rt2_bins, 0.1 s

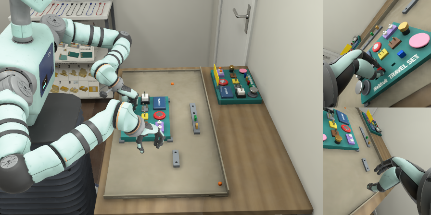R 483 -288 948, 0 0 -100, 85 52 0, 39, tips 12 14 105, 18 65 106, 4 65 105. L 403 42 856, 0 3 -100, -100 -6 0, 0, tips 13 -31 104, 15 -47 106, 5 -38 53. Base. Camera 513 -1069 1670, 1 81 -59, 100 -2 -1

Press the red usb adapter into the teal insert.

0 128 128 128 128 128 128 133 128 128 128 128 128 128 128 128 128 128 128 127 128 128 128 255 128 128 128 128 128 128 128 128 128 128 128 128
